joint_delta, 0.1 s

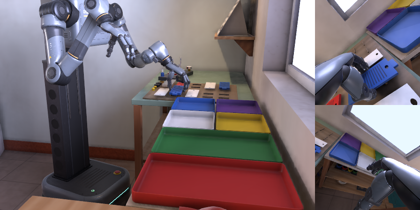R joints 11 18 -3 143 14 -115 20, 454 -247 1041, 0 0 -100, 100 0 0, 96, tips 17 -13 122, 29 106 123, 6 107 125, -18 107 121. L joints 16 18 -39 105 -8 -86 60, 554 105 840, 0 0 -100, -96 -28 0, 51, tips 16 -13 123, 27 -81 124, 6 -81 124, -13 -40 64. Torso joints 666. Base. Camera 1195 -1297 1198, -46 85 -28, 88 48 0

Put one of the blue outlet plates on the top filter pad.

L509497509517506475489485t502479497i499512499m500512498r500500497 B500500500
